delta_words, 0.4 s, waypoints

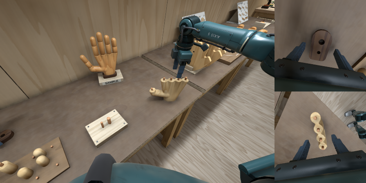R 201 347 514, 0 100 0, 3 0 -100, 65. L -634 521 250, 0 100 0, 79 0 -61, 85. Base. Camera 554, 0 69 73, 100 0 0

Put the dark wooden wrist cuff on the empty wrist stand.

R right 0 L right 1 down 19 away 1 tipaway 0 B500500500
